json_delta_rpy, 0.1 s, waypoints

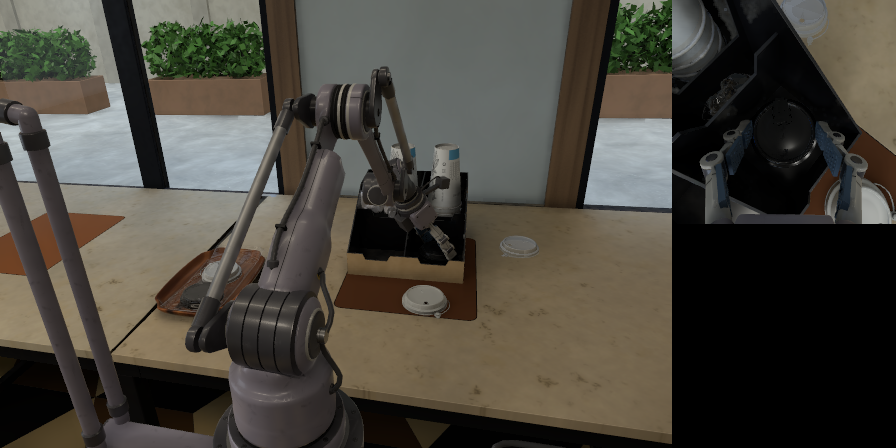R 658 -132 53, 33 -40 -86, -77 -63 0, 79. Camera -378 -170 593, 88 24 -42, 24 -97 -5

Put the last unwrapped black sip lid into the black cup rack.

{"arm": {"position": {"x": 0.5, "y": 0.7, "z": -1.5}, "rotation": {"roll": 0.1, "pitch": 0.1, "yaw": 0.0}, "grip": 0.84}}
